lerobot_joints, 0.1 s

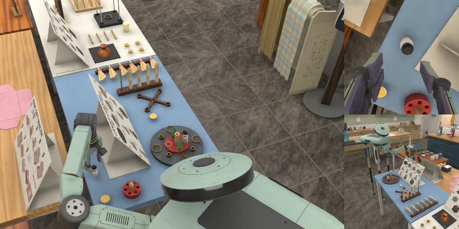R joints -44 108 80 97 71 98 123, 721 -65 106, 0 0 -100, 1 -100 0, 55. Torso joints 617. Base. Camera -175 586 1430, 43 -57 -70, -78 -62 2
{"j1.pos": -43.9, "j2.pos": 107.8, "j3.pos": 79.6, "j4.pos": 97.2, "j5.pos": 70.9, "j6.pos": 97.7, "j7.pos": 123.3, "grip.pos": 45, "t1.pos": 617.4, "forward.pos": 0.0, "left.pos": 0.0, "turn_left.pos": 0.0}

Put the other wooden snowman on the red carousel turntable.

{"j1.pos": -43.1, "j2.pos": 107.4, "j3.pos": 80.2, "j4.pos": 96.5, "j5.pos": 71.4, "j6.pos": 97.4, "j7.pos": 123.4, "grip.pos": 41, "t1.pos": 617.4, "forward.pos": 0.0, "left.pos": 0.0, "turn_left.pos": 0.0}
